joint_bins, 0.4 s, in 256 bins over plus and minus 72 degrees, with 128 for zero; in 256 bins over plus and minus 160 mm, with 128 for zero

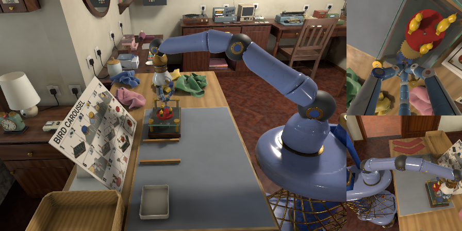R joints 34 55 18 48 -16 82 -18, 597 -278 117, -6 0 -100, 100 -3 -6, 2, tips 0 -11 147, 7 4 145, -6 4 146. Torso joints 515. Base. Camera 557 602 648, 0 -81 -58, -100 2 -3

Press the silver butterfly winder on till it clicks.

128 128 128 129 128 127 128 0 128 128 128 128 128 128 128 128 128 128 128 128 128
